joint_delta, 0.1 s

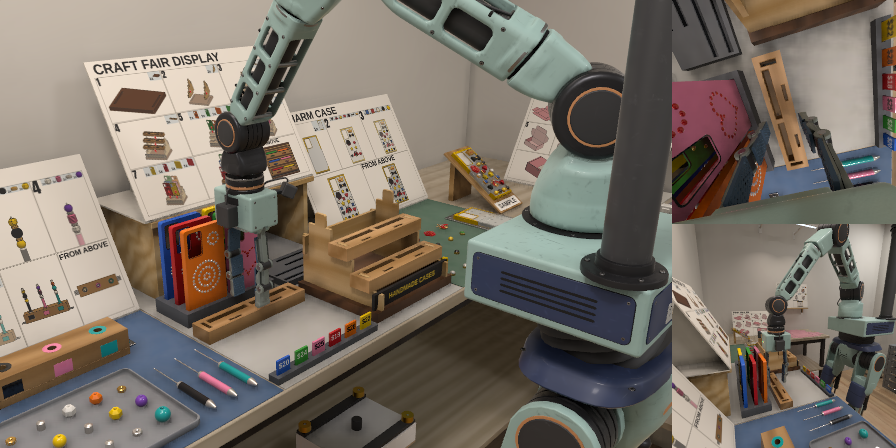R joints -30 53 -18 95 24 35 88, 534 152 57, 1 0 -100, -100 0 -1, 53. Torso joints 439. Base. Camera -320 854 575, 64 -69 -34, -73 -68 0

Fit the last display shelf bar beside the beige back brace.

R502501502501501496497500 B500500500
